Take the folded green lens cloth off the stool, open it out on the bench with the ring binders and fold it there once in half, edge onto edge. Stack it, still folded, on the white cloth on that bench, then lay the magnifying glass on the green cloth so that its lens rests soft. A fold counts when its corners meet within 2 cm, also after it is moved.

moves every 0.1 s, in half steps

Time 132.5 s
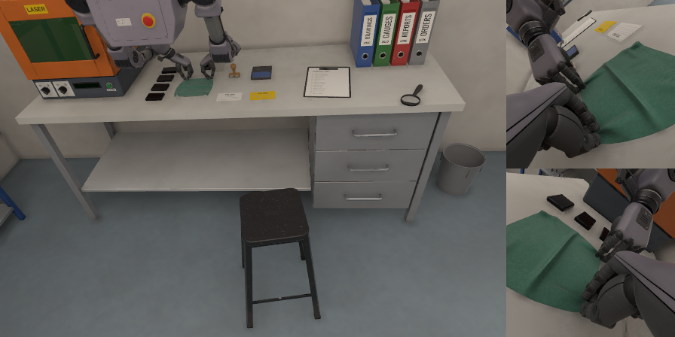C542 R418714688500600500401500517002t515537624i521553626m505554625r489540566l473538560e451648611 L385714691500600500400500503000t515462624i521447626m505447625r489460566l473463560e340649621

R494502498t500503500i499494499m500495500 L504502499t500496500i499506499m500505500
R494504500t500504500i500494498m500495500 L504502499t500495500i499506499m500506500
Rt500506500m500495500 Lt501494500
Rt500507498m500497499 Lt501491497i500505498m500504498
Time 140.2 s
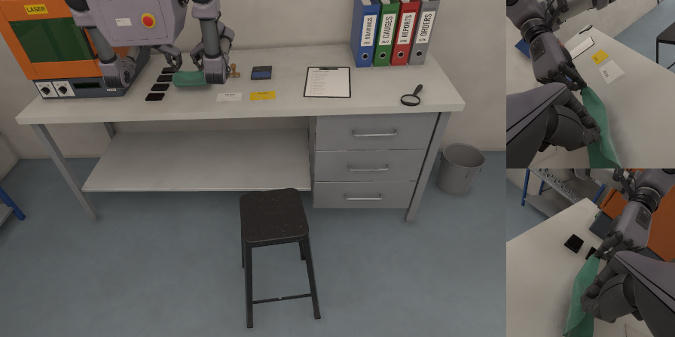C542 R414688658500600500402500518000t514541624i520548625m505542622r488543556l472540551e445657582 L383688660500600500400500499000t514457624i521450625m505456624r488457556l472460551e336658592

R497540449500494500500 L495540449500506500500
R497538456 L496538453
R496534460 L496534460
R497530466 L499530467
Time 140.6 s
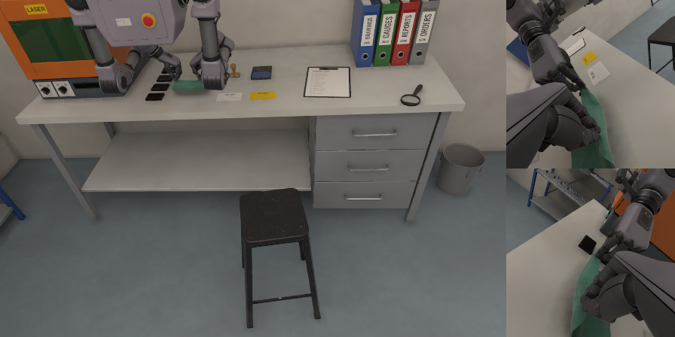C542 R414696648500600500401500516000t514541624i520548625m505542622r488543556l472540551e444658571 L382696651500600500400500501000t514457624i521450625m505456624r488457556l472460551e335658581

R497526472 L497528472
R498516485 L498516485
hold
R501500502 L499500502
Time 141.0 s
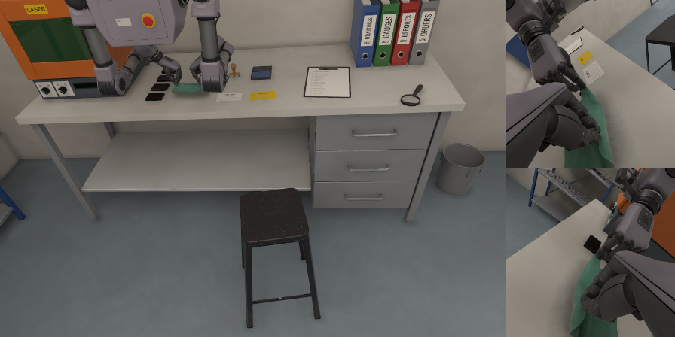C542 R413699645500600500401500516000t514541624i520548625m505542622r488543556l472540551e444658567 L382699648500600500400500501000t514457624i521450625m505456624r488457556l472460551e335658577

hold
hold
R499498502 L501498502
R500492516500498500500 L502492517
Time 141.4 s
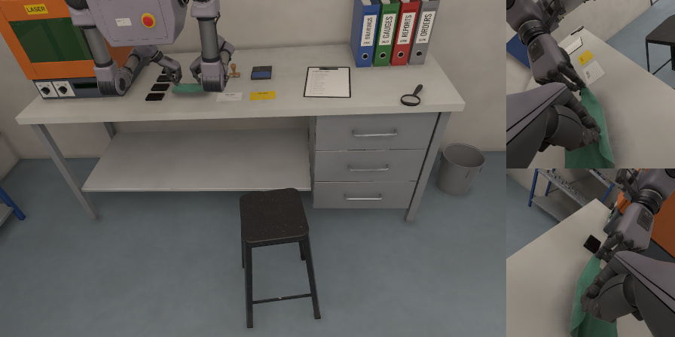C542 R413699646500600500401500515000t514541624i520548625m505542622r488543556l472540551e444658567 L382699648500600500400500501000t514457624i521450625m505456624r488457556l472460551e335658577

R501486535 L501486533
R503486552500498500500 L503484552500498500500
R504490561 L505490559
R506502564500498500500 L504504561500498500500
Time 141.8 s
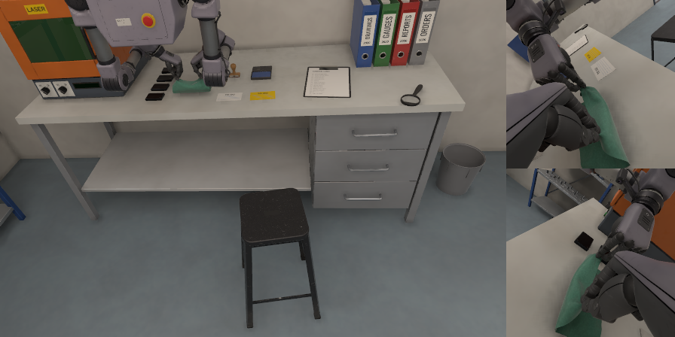C542 R414696657500600500401500514000t514541624i520548625m505542622r488543556l472540551e445658578 L382696659500600500400500500000t514457624i521450625m505456624r488457556l472460551e335658587

R504514561500498500500 L505516559500498500500
R504524555500498500500 L503526552
R504530549 L502530546500498500500
R504536540 L502534538
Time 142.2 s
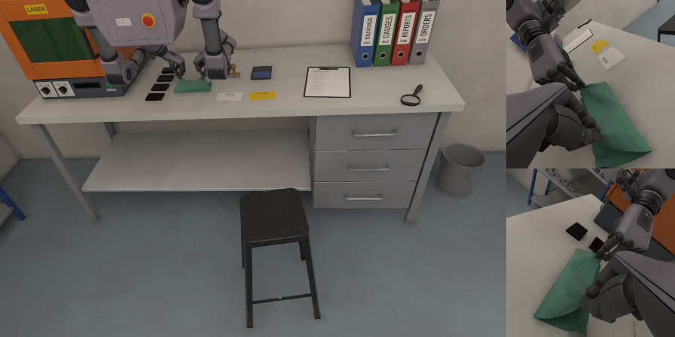C542 R415702668500600499401500513000t514541624i520548625m505542622r488543556l472540551e446656590 L383702670500600499400500498000t514457624i521450625m505456624r488457556l472460551e337657597

R502536532 L502536532
R502532523 L502534523
R502530517 L502530517
R502528515 L503526513
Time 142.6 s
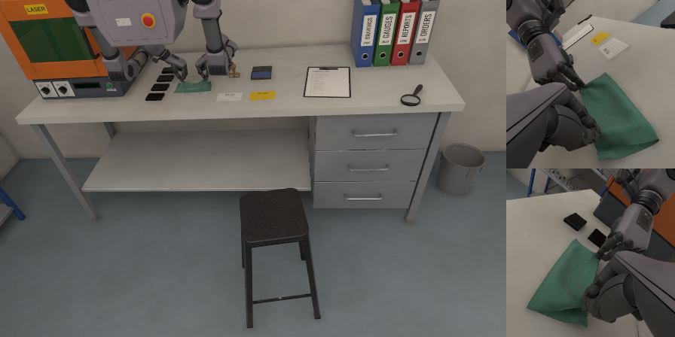C542 R415709673500600500401500513000t514541624i520548625m505542622r488543556l472540551e447654595 L383709675500600499400500498000t514457624i521450625m505456624r488457556l472460551e337656602

R501524511 L502520509
L501512504
hold
hold
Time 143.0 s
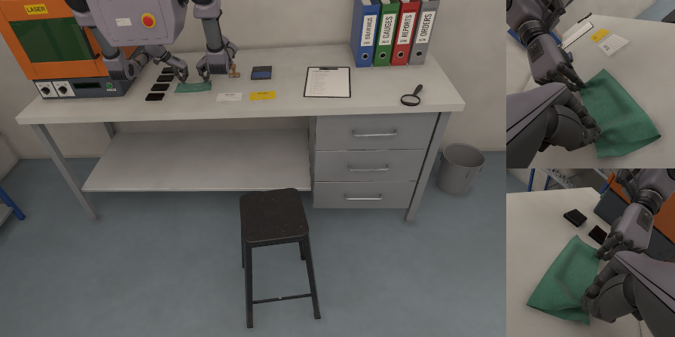C542 R415711674500600500401500513000t514541624i520548625m505542622r488543556l472540551e448654597 L383711676500600500400500498000t514457624i521450625m505456624r488457556l472460551e338655604

hold
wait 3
R501506504 L499506504
R500512506500498500500 L500512506
R502514509 L502514509
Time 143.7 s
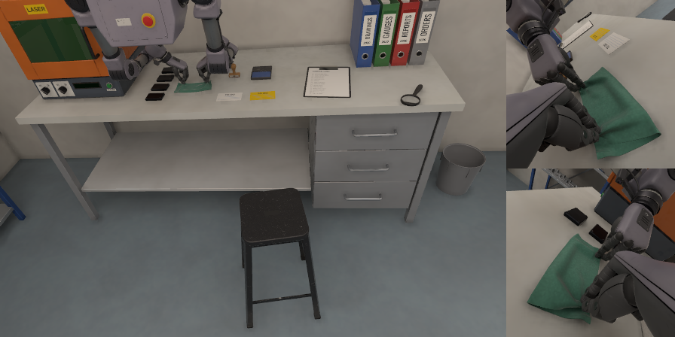C542 R415712675500600500401500512000t514541624i520548625m505542622r488543556l472540551e448654598 L383713676500600500400500498000t514457624i521450625m505456624r488457556l472460551e338655604

R500512508 L502512509
R500508506
hold
hold
R501500498
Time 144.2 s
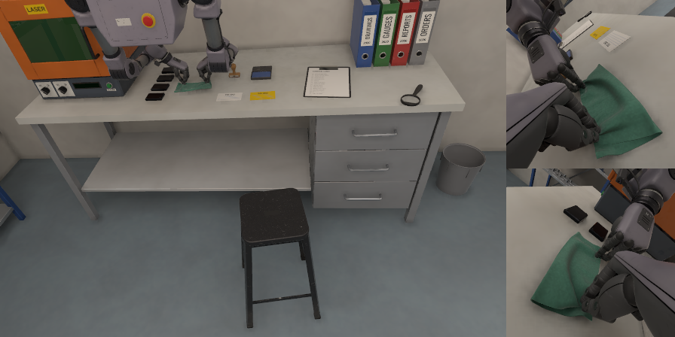C542 R415714676500600500401500512000t514541624i520548625m505542622r488543556l472540551e448653599 L384714677500600500400500498000t514457624i521450625m505457624r488457556l472460551e338655606

hold
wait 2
R502500499t505529486i499486493m500493495 L496502499t505471485i499517492m500509493r500501501
R506500500t502511495i500501500m500507500r500498504l500499503 L494502500t503490494i500502498m500493500r500502504l500502503
R506502500t501491500i501514502m500520503r500497507l500499506 L494502500t501511499i501486500m500480501r500503509l501502506
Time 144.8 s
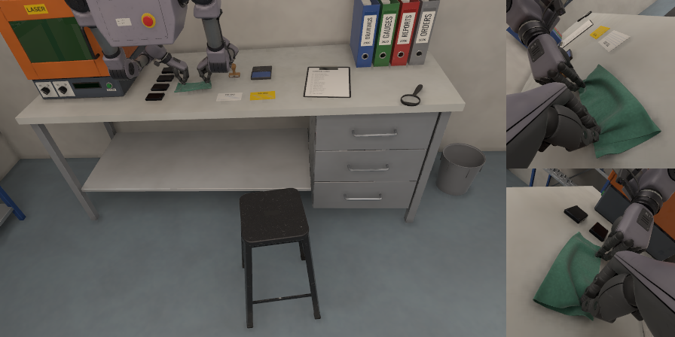C542 R416714676500600500401500512000t515543624i521550625m505544622r488542557l472540552e448653599 L383714677500600500400500498000t514456624i521449626m505454624r488458557l472460552e338655606

R506500500t500480501i502520500m500525504r500499506l500500506 L494500500t501520501i502482500m500477503r500501507l500501506
R506500500i502520499m500518503r500499506l500499505 L494500500t500525502i502483500m500485502r500501506l500501505
R505502497i502517498m500511501l500499503 L494500498t500514501i501489500m500490501l500501503
R504500499t500496500i501508499 L494500498t500504500i500496500
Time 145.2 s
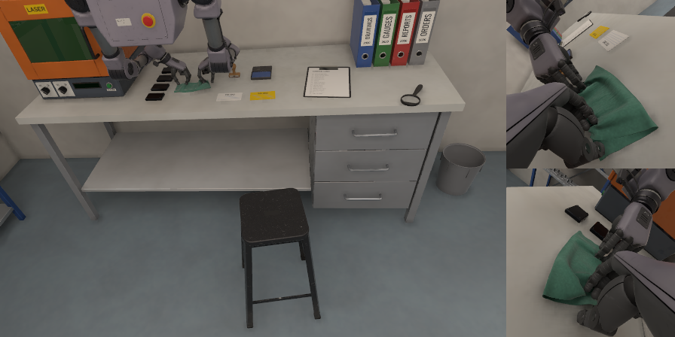C542 R417714675500600500401500512030t515524625i523571625m505567625r489540565l473538559e449653599 L382714677500600500400500498031t515478625i522430625m505433626r489460565l473462559e337655606

R506500500i500503500m500503500r500500501 L494500500m500497500
R506500500i500497501 L491500502
R506500500i500496501 L494500500
R506500500 L494500500
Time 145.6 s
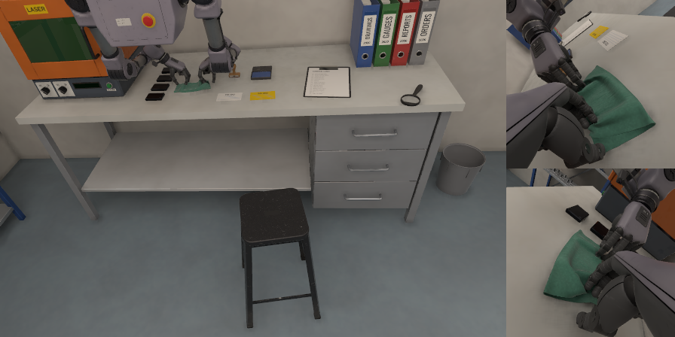C542 R419714675500600500401500512033t515523625i523572625m505570625r489540566l473538559e450653599 L380714677500600500400500498032t515477624i523429625m505430626r489460566l473463559e336655606

R506500500i500498500 L494500498
R506500500i500498500 L494500500
R507498498 L494498500
R505488497i500499500 L496486501
